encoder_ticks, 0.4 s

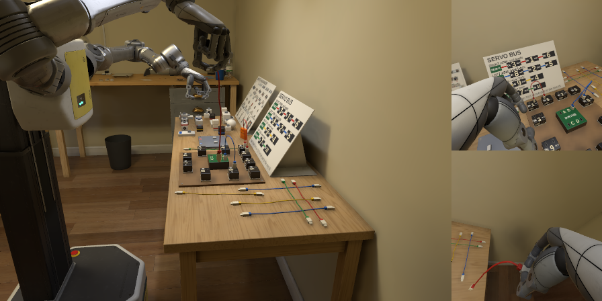R joints 68 92 -36 126 79 -101 80, 545 -424 1203, 0 0 -100, 85 -53 0, 1, tips 18 39 122, 19 62 123, 7 49 68, -11 46 60. L joints 51 85 -54 142 53 -53 90, 538 216 1010, 0 -42 -91, -100 0 0, 16, tips 16 -28 122, 18 -74 123, 7 -47 80, -11 -43 71. Torso joints 679. Base. Camera 488 -1171 1285, 12 93 -35, 99 -12 1
2820,3099,1640,3484,2943,896,2956,1,18,39,122,19,62,123,7,49,68,-11,46,60,2623,3020,1437,3665,2655,1446,3073,16,16,-28,122,18,-74,123,7,-47,80,-11,-43,71,679,0,0,2048

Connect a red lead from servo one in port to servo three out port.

2828,3087,1638,3486,2942,887,2960,0,19,60,113,23,43,112,7,49,68,-11,46,60,2623,3020,1437,3664,2656,1446,3073,16,16,-28,122,18,-74,123,6,-47,80,-11,-43,71,679,0,0,2048
